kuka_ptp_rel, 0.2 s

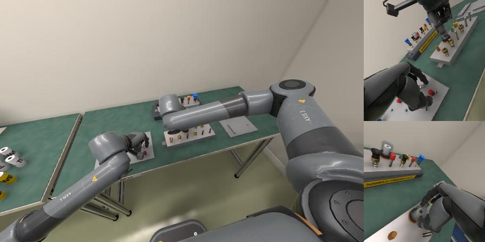R joints 79 54 -87 119 60 -104 143, 543 -144 69, 3 -2 -100, 48 -87 3, 16, tips 15 23 123, 25 66 124, 6 45 64, -14 42 57. L joints 19 48 -43 137 22 -79 46, 466 84 42, 3 -2 -100, -93 38 -4, 17, tips 17 -23 124, 26 -70 125, 6 -43 75, -13 -40 66. Torso joints 602. Base. Head -14 45. Camera 129 -19 529, 69 -17 -71, -24 -97 0

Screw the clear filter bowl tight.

R: PTP_REL {A1 0.01, A2 -1.38, A3 0.25, A4 -1.52, A5 1.78, A6 -1.47, A7 3.05}
R: GRIP(0.6)
R: SET_thumb({thumb_x 1.2, thumb_y 0.7, thumb_z 0.1})
R: SET_middle({middle_x 0.0, middle_y 0.5, middle_z -1.2})
L: PTP_REL {A1 -0.24, A2 0.04, A3 -0.10, A4 -0.15, A5 -0.21, A6 0.36, A7 -0.05}
L: GRIP(17.1)
SET_torso({t1 2.0})
